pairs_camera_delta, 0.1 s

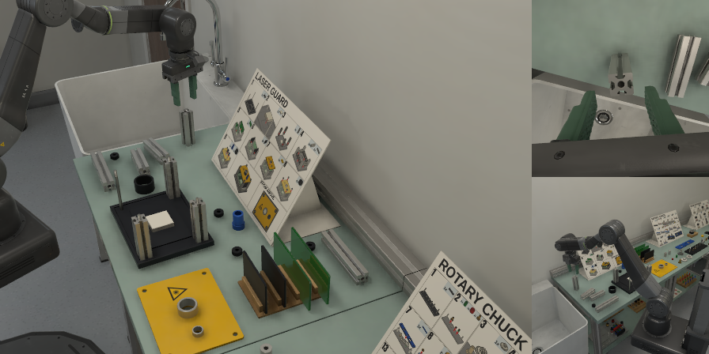R -234 -229 1900, 1 83 56, -70 41 -59, 50. Base. Camera 1923, -1 -82 -57

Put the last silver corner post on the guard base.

position x=+1 y=+23 z=+15 rotation rx=+0.2 ry=+0.0 rz=-0.1 grip=-4 | base forward=+0 left=+0 turn_left=+0.0
